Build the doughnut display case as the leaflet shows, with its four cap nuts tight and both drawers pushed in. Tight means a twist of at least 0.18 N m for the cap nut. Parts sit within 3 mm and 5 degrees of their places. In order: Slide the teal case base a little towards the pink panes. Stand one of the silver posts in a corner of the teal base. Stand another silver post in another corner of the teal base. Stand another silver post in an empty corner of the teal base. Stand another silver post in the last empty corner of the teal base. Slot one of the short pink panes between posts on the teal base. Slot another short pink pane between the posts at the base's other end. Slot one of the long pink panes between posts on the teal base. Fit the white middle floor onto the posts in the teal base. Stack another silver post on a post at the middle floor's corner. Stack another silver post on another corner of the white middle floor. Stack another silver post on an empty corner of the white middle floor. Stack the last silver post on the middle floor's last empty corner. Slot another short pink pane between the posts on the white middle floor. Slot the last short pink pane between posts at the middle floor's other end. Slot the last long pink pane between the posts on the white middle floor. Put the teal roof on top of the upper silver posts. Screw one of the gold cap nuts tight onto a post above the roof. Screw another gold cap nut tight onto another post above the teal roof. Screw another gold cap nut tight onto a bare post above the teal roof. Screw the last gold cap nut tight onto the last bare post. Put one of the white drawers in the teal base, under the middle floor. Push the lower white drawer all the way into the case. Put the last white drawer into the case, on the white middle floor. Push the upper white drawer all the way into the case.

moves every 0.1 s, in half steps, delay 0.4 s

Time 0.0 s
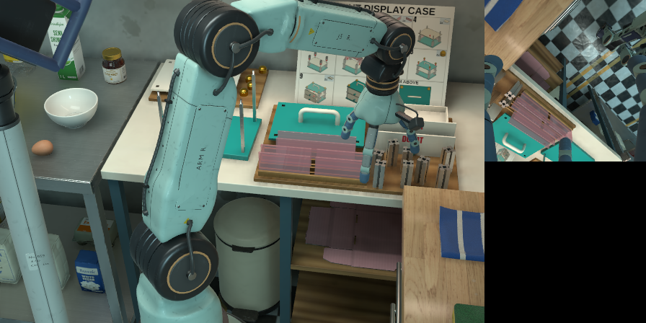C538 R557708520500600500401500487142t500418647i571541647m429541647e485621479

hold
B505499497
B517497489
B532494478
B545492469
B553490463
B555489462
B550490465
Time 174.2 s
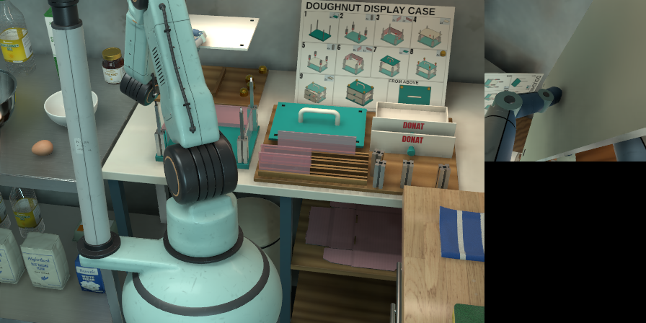C538 R462707643552493585499400492000t500488643i506504641m496504640e450634555

hold
hold
hold
hold
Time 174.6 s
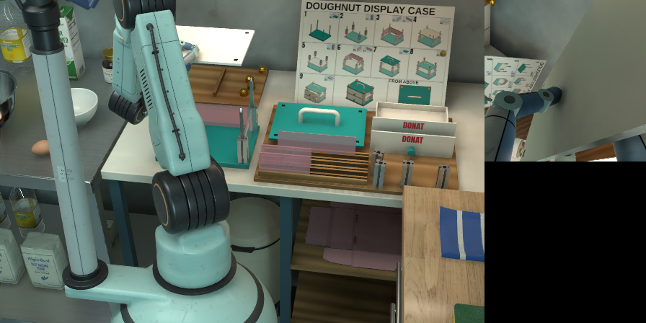C538 R459707628551492585499400492000t500488643i506504641m496504640e448634544

hold
hold
R501500492
R503500480
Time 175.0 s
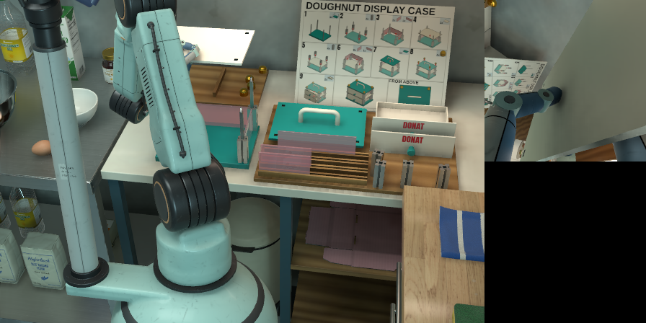C538 R459707630551493585499400492000t500488643i506504641m496504640e448634545

R504502468
R505502460
R505504456502498500500
R505506456
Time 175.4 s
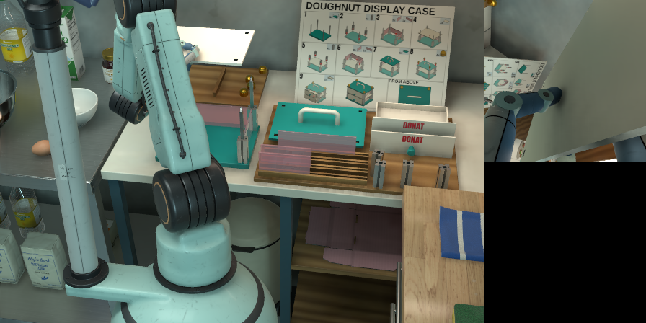C538 R459707629551493586499400492000t500488643i506504641m496504640e448633544

R507506457
R505508462502500500500
R504516470
R503524478
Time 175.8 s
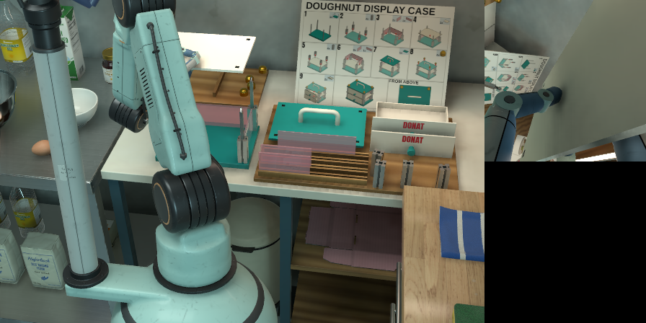C538 R460708620550492586499400492000t500488643i506504641m496504640e448632541

R501534486
R500540494
R500544500
R502542500
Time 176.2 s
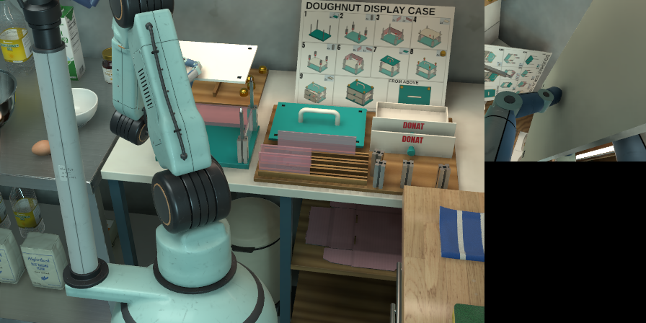C538 R461711612550492586499400491000t500488643i506504641m496504640e446633542

R500538500
R500534500
R500526500
R500518500
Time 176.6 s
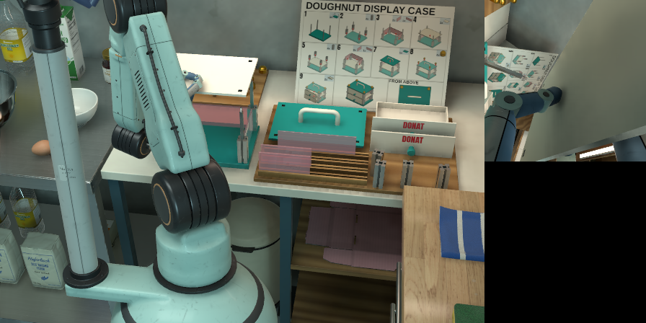C538 R461720611550492586499400491000t500488643i506504641m496504640e442640550

hold
hold
hold
R500500500
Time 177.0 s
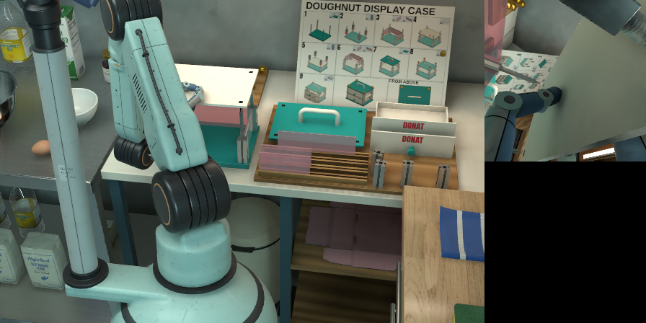C538 R461727611550492586499400491000t500488643i506504641m496504640e439646555

R500504500
R500506500
R500506500
R500504500
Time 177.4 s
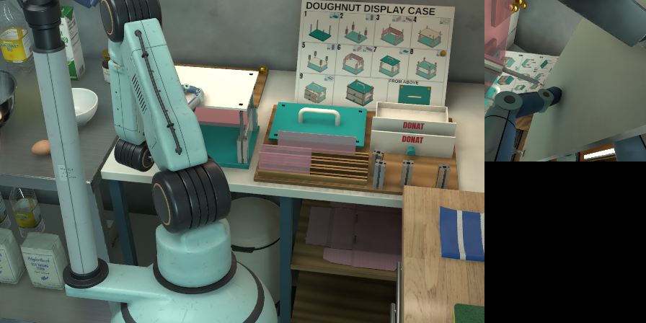C538 R461728611550492586499400491000t500488643i506504641m496504640e439646555

R500504500
R500504500
R500504500
R500504500
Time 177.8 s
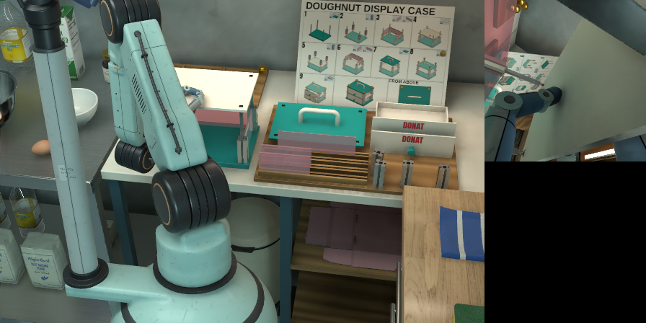C538 R461729611550492586499400491000t500488643i506504641m496504640e438648556

R500504500
R500504500
hold
hold
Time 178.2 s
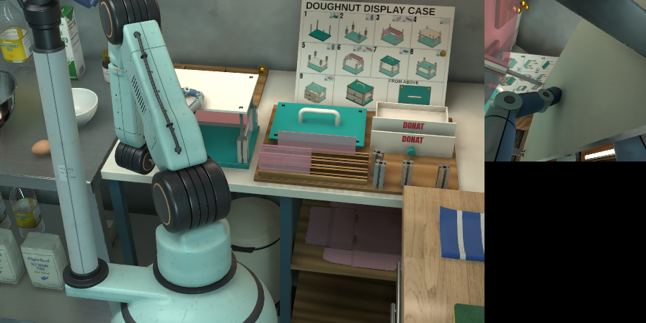C538 R461730611550492586499400491000t500488643i506504641m496504640e438649557

hold
hold
R500502500
R500504500
R500504500
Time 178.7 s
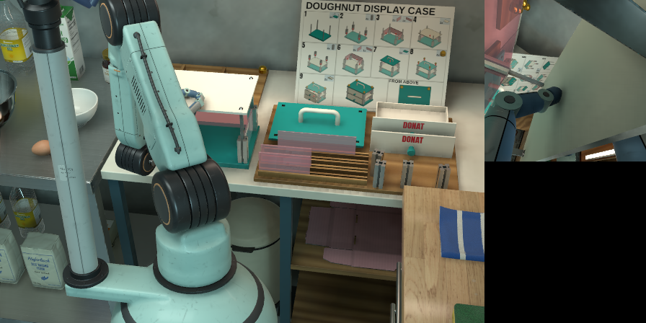C538 R461731611550492586499400491000t500488643i506504641m496504640e438649557

R500502500
R500502500
R500504500
R500504498
R500504498
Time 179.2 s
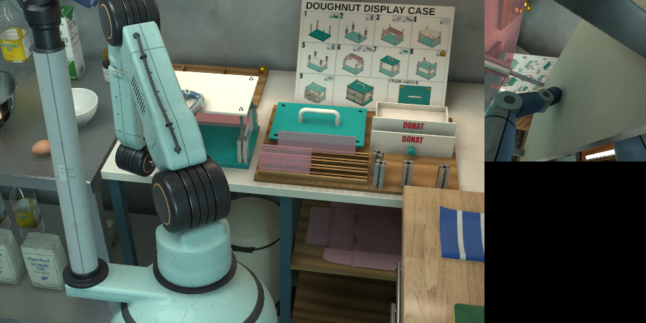C538 R461732611550492586499400491000t500488643i506504641m496504640e437650558

R500504500
hold
hold
hold
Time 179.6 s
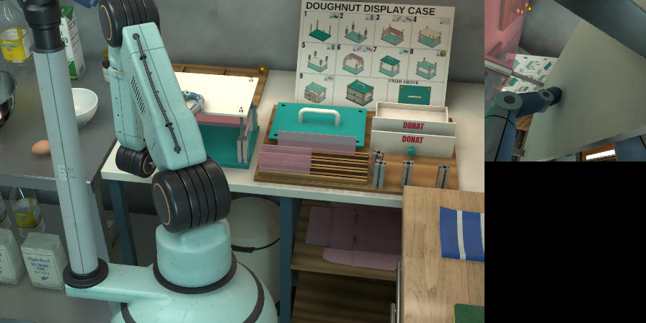C538 R461732611550492586499400491000t500488643i506504641m496504640e437651559

R500502500
R500506500
R500510500
R500510498
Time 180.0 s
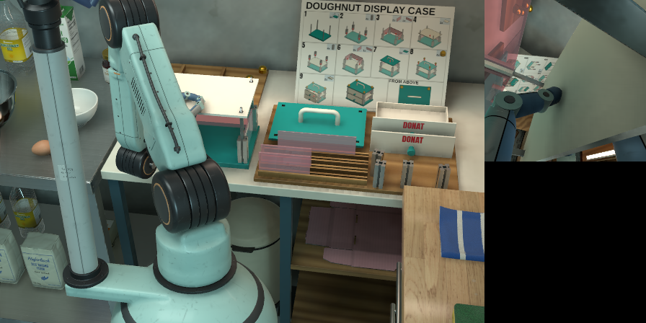C538 R461733611550492586499400491000t500488643i506504641m496504640e437652559

R500510498
R500510500
R500510500
R500510500
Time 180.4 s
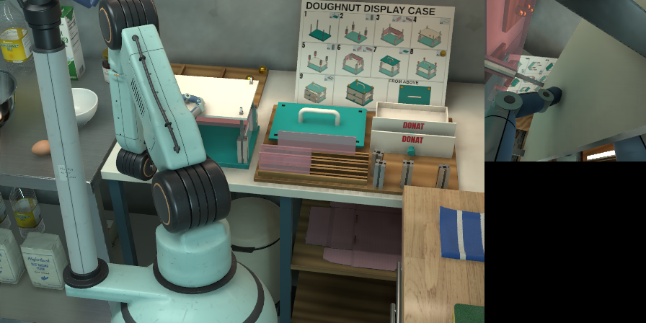C538 R461735611550492586499400491000t500488643i506504641m496504640e436653560

R500512500
R500512500
R500510500
R500510500
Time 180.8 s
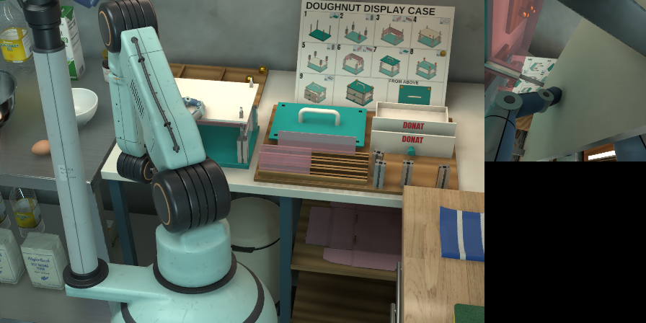C538 R461737611550492586499400491000t500488643i506504641m496504640e435656562

R500510500
R500510500
R502510500
R502510500
